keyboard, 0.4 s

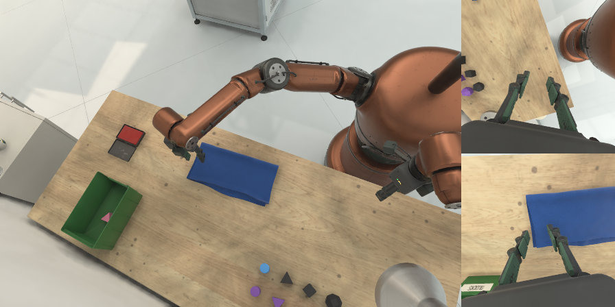R -298 1000 423, 1 100 0, 98 -1 -21, 46. L 311 863 227, -6 100 0, 90 6 44, 46. Camera 1972, -15 91 39, 99 16 0

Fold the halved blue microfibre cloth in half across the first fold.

R> f10 w1 e8 l1 L> d24 s3 e3 l2
